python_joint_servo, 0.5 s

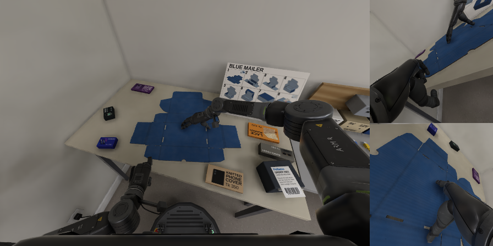R joints 80 24 -110 65 123 -39 -58, 535 -73 804, 0 -4 -100, 19 98 -4, 96, tips -7 -20 115, 25 134 107, 1 139 112, -15 134 108, -31 110 98. L joints -5 47 -60 136 -45 -71 80, 290 153 822, 44 -1 -90, -90 1 -44, 28, tips 16 -17 107, 16 -77 108, 6 -44 74, -10 -40 66, -21 -39 60. Torso joints 323. Base. Head 0 49. Camera 78 0 1410, 65 0 -76, 0 -100 0
right.servo_j([1.400, 0.416, -1.920, 1.129, 2.153, -0.681, -1.009])
right.gripper.move(0.096)
right.move_thumb(-0.007, -0.020, 0.115)
right.move_index(0.025, 0.134, 0.107)
right.move_middle(0.001, 0.139, 0.112)
right.move_ring(-0.015, 0.134, 0.108)
right.move_little(-0.031, 0.110, 0.098)
left.servo_j([-0.092, 0.828, -1.041, 2.374, -0.793, -1.237, 1.391])
left.gripper.move(0.028)
left.move_thumb(0.016, -0.017, 0.107)
left.move_index(0.016, -0.077, 0.108)
left.move_middle(0.006, -0.044, 0.074)
left.move_ring(-0.010, -0.040, 0.066)
left.move_little(-0.021, -0.039, 0.060)
torso.move(0.323)
base.move(0.000, 0.000, 0.000)
head.move(-0.002, 0.849)

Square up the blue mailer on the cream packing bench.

right.servo_j([1.391, 0.404, -1.904, 1.119, 2.143, -0.692, -1.022])
right.move_thumb(-0.005, -0.022, 0.115)
right.move_index(0.024, 0.134, 0.107)
right.move_middle(0.012, 0.134, 0.119)
right.move_little(-0.031, 0.112, 0.098)
left.move_index(0.017, -0.077, 0.108)
head.move(0.000, 0.848)
